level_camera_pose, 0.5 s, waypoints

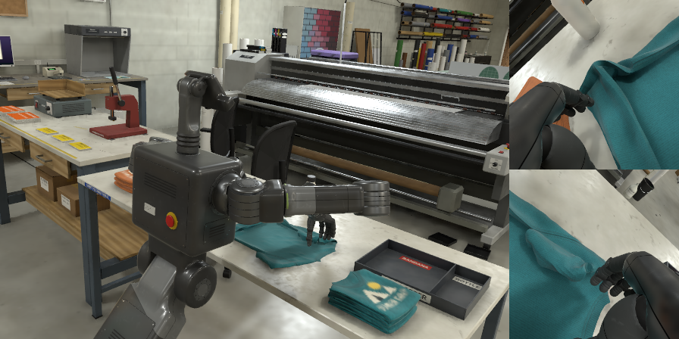R 264 723 1455, 0 100 0, 65 0 76, 67, tips 15 5 124, 21 88 125, 4 88 126, -12 89 122, -27 90 109. L 32 724 1670, 0 100 0, -71 0 -70, 96, tips 15 12 123, 21 -105 125, 4 -106 125, -13 -107 121, -27 -102 104. Base. Camera 778, 2 31 95, 100 -6 0
R566681614500600500565500576067t500500500i500500500m500500500r500500500l500500500 L508681667500600500429500430096t500500500i500500500m500500500r500500500l500500500 B500500500

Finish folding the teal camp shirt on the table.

R566683614500600500565500576067t500501500i500501500m500499500l499500500 L507683668500600500430500428096i500498500l499497498
